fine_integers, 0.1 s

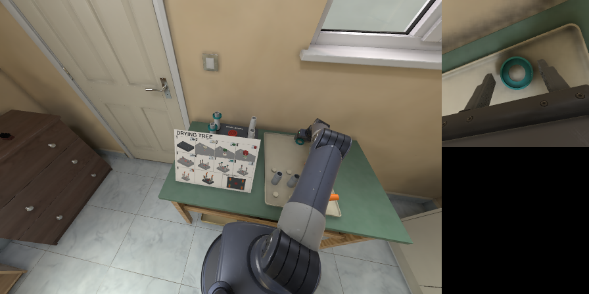R 768 -258 39, 47 -4 -88, -8 -100 0, 72. Base. Head 10 51. Camera 17 165 769, 63 11 -77, 17 -99 0
76802,-25833,3872,30286,-1294,7522,7239,0,0,0,1687,8825

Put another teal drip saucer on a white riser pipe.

76784,-25774,3691,30406,-1315,7233,7239,-1,9,0,1679,8823
